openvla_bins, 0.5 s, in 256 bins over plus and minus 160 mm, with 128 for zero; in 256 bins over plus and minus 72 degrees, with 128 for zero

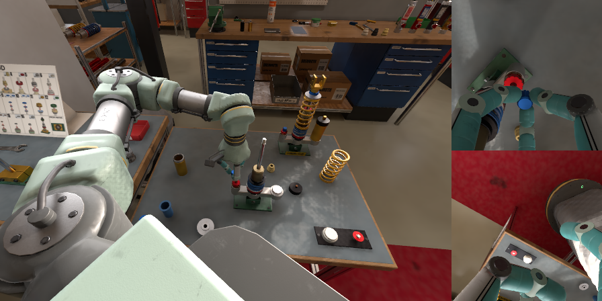R 492 214 127, 0 70 72, -100 -3 3, 71, tips 0 29 102, 44 25 147, -44 26 146. L 25 71 619, 0 69 73, -94 -24 23, 12, tips 0 12 146, 14 -8 146, -13 -7 146. Base. Head 38 46. Camera 1369, 0 -69 -72

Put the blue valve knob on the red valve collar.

128 128 128 128 128 128 128 128 128 128 128 128 128 128 128 128 131 131 125 128 128 128 0 128 128 128 128 128 128 128 128 128 128 128 128 128 128
